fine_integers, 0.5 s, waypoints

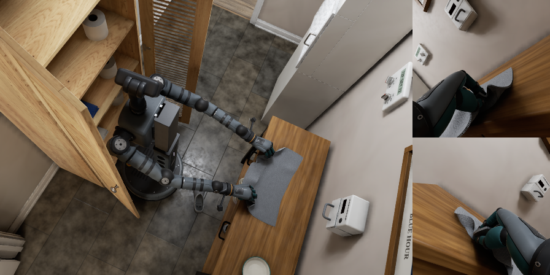R -645 -203 839, -62 6 -78, -78 7 62, 0, tips 14 36 126, 21 51 126, 4 52 126, -13 47 121, -27 49 109. L -640 89 835, -62 -18 -76, 73 21 -65, 0, tips 11 -39 124, 20 -51 126, 4 -55 128, -12 -48 122, -27 -49 109. Camera -346 549 2402, 4 -39 -92, -91 -39 13
-64545,-20293,83865,17612,-19287,-6755,46,1384,3592,12576,2077,5059,12563,354,5216,12618,-1275,4720,12149,-2707,4939,10933,-64015,8937,83493,-15766,-20842,7644,0,1066,-3905,12409,1978,-5143,12584,400,-5491,12809,-1250,-4751,12218,-2745,-4918,10926

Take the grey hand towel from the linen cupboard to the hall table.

-59895,-24910,86439,17744,-18107,-6944,0,1658,5994,11704,1964,3793,12116,438,4632,12340,-1251,4789,12196,-2711,5008,10932,-59240,13629,86791,-17819,-18062,6902,0,1736,-5757,11745,1996,-3921,12120,460,-4473,12334,-1236,-4772,12190,-2771,-4933,10918
